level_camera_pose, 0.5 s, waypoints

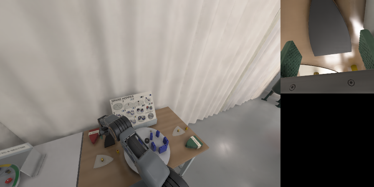R -295 777 516, 0 100 0, 92 0 38, 94. Base. Camera 1643, 0 54 84, 100 0 0
R426694379500600500592500538094 B500500500

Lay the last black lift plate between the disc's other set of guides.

R426707379500600500592500538094
